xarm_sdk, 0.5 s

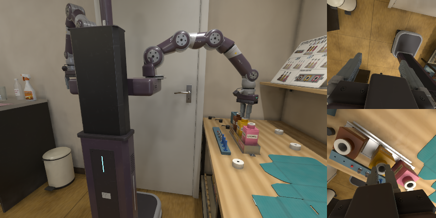R 135 -695 157, 0 0 -100, -71 -71 0, 20. L 198 442 299, 0 0 -100, 0 -100 0, 94. Base. Camera -763 -400 394, 95 19 -23, 19 -98 -1
right.set_servo_cartesian([135.2, -694.6, 157.4, -180.0, 0.1, -45.1])
right.set_gripper_position(185)
left.set_servo_cartesian([197.8, 441.9, 299.5, -179.9, 0.1, 0.0])
left.set_gripper_position(850)
base.move(0.0, 0.0, 0.0)

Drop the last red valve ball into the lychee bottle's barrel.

right.set_servo_cartesian([154.8, -666.0, 165.0, -179.9, 0.1, -42.7])
left.set_servo_cartesian([197.6, 441.7, 299.5, -179.9, 0.1, 0.0])
base.move(0.0, 0.1, 0.0)
